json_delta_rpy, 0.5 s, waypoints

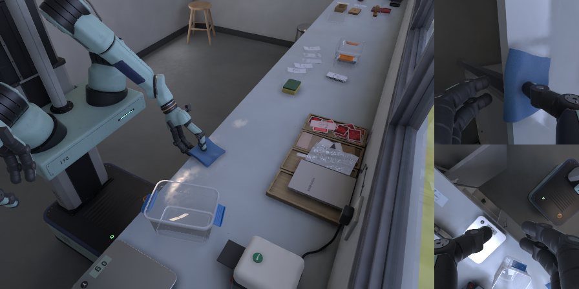R 440 -400 294, 0 0 -100, -65 76 0, 44, tips 0 -34 176, 15 32 178, -15 32 178. L 521 149 2, 57 0 -82, 82 -1 57, 48, tips 0 36 177, 15 -35 178, -15 -35 178. Camera 1009 -528 773, -37 64 -67, 87 50 0

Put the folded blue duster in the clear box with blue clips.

{"right": {"position": {"x": -0.3, "y": 0.1, "z": 0.5}, "grip": 0.30, "thumb": {"thumb_x": 0.0, "thumb_y": -1.1, "thumb_z": -0.5}, "index": {"index_x": 0.0, "index_y": 0.9, "index_z": -0.4}, "middle": {"middle_x": 0.0, "middle_y": 0.3, "middle_z": 0.1}}, "left": {"position": {"x": 2.5, "y": 3.7, "z": 4.0}, "rotation": {"roll": 0.1, "pitch": -0.1, "yaw": -4.2}, "grip": 0.22, "thumb": {"thumb_x": 0.0, "thumb_y": -7.5, "thumb_z": -0.6}, "index": {"index_x": 0.0, "index_y": 7.8, "index_z": -0.1}, "middle": {"middle_x": 0.0, "middle_y": 6.9, "middle_z": 0.0}}}
